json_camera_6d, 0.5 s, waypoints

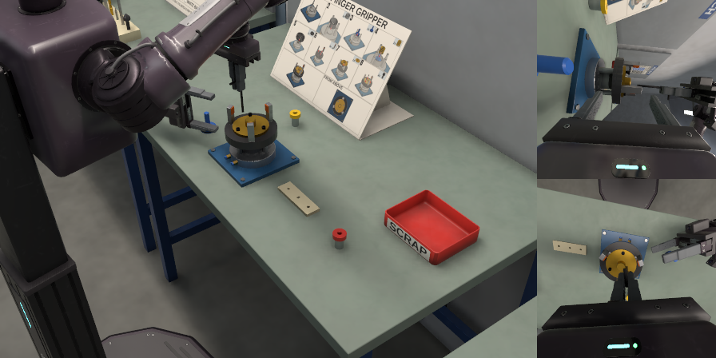R -70 -220 1470, 5 78 63, -74 -40 55, 4. L -144 -167 1582, 89 26 -38, -4 -78 -63, 85. Base. Camera 963, -4 -78 -63
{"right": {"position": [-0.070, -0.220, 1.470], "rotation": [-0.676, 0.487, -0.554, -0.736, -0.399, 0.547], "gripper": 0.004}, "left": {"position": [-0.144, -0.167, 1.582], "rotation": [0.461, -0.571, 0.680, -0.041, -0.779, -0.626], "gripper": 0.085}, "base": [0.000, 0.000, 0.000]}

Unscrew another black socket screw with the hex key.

{"right": {"position": [-0.085, -0.210, 1.454], "rotation": [-0.981, -0.081, 0.175, 0.187, -0.623, 0.759], "gripper": 0.000}, "left": {"position": [-0.144, -0.166, 1.582], "rotation": [0.458, -0.564, 0.687, -0.035, -0.784, -0.620], "gripper": 0.085}, "base": [0.000, 0.000, 0.000]}
